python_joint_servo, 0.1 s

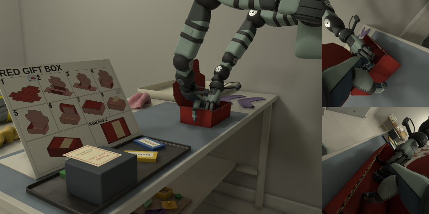R joints 94 15 30 87 -6 -13 -98, 449 -40 794, 1 0 -100, 3 100 0, 45, tips 13 6 104, 18 62 105, 3 66 105, -11 68 102. L joints 103 2 -2 88 -40 -10 -80, 456 90 815, 0 -1 -100, -7 100 -1, 44, tips 13 -14 104, 17 -70 105, 3 -72 105, -10 -71 102. Torso joints 785. Base. Camera -49 1101 1123, 54 -81 -23, -83 -56 1
right.servo_j([1.643, 0.258, 0.524, 1.525, -0.102, -0.232, -1.709])
right.gripper.move(0.045)
right.move_thumb(0.013, 0.006, 0.104)
right.move_index(0.018, 0.062, 0.105)
right.move_middle(0.003, 0.066, 0.105)
right.move_ring(-0.011, 0.068, 0.102)
left.servo_j([1.790, 0.032, -0.037, 1.540, -0.695, -0.177, -1.391])
left.gripper.move(0.044)
left.move_thumb(0.013, -0.014, 0.104)
left.move_index(0.017, -0.070, 0.105)
left.move_middle(0.003, -0.072, 0.105)
left.move_ring(-0.010, -0.071, 0.102)
torso.move(0.785)
base.move(0.000, 0.000, 0.000)

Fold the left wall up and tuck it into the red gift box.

right.servo_j([1.599, 0.254, 0.517, 1.487, -0.112, -0.238, -1.722])
right.gripper.move(0.030)
right.move_thumb(0.013, 0.013, 0.105)
right.move_index(0.018, 0.066, 0.105)
right.move_middle(0.003, 0.067, 0.105)
left.servo_j([1.757, 0.029, -0.032, 1.504, -0.688, -0.180, -1.384])
left.gripper.move(0.038)
left.move_thumb(0.013, -0.017, 0.104)
left.move_index(0.017, -0.066, 0.105)
left.move_middle(0.003, -0.068, 0.105)
left.move_ring(-0.010, -0.064, 0.102)
torso.move(0.783)
